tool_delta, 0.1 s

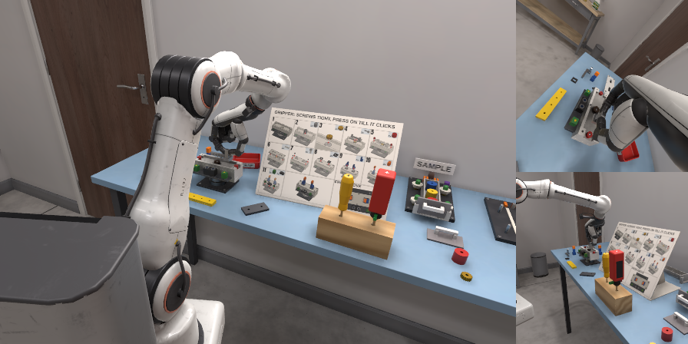R -95 449 996, -6 100 4, -87 -7 49, 0, tips 24 50 154, 26 78 156, 9 63 90, -14 58 81, -31 59 73. Base. Camera 1391, 1 46 89, 100 -2 0

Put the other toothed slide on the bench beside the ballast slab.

R508474486500500508500t501510496i502489494m500500500r500502499l500501499 B500500500
